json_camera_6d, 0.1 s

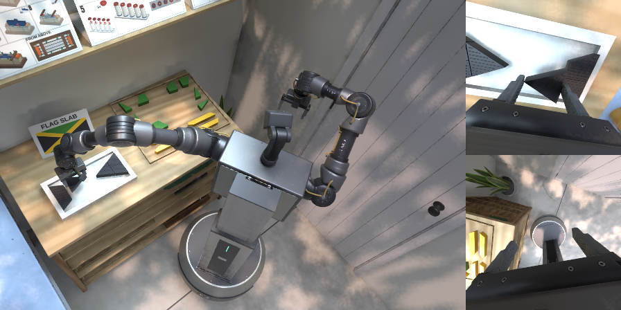R 284 -211 1741, -17 52 84, 92 39 -5, 110. L -691 109 1571, -17 52 84, -78 45 -43, 73. Base. Camera 1574, 17 -52 -84
{"right": {"position": [0.284, -0.211, 1.741], "rotation": [0.355, -0.761, 0.544, 0.919, 0.391, -0.053], "gripper": 0.110}, "left": {"position": [-0.691, 0.109, 1.571], "rotation": [0.603, 0.728, -0.326, -0.780, 0.450, -0.435], "gripper": 0.073}, "base": [0.000, 0.000, 0.000]}

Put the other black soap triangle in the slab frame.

{"right": {"position": [0.284, -0.211, 1.741], "rotation": [0.355, -0.761, 0.544, 0.919, 0.391, -0.052], "gripper": 0.110}, "left": {"position": [-0.693, 0.119, 1.566], "rotation": [0.624, 0.716, -0.314, -0.762, 0.467, -0.449], "gripper": 0.070}, "base": [0.000, 0.000, 0.000]}
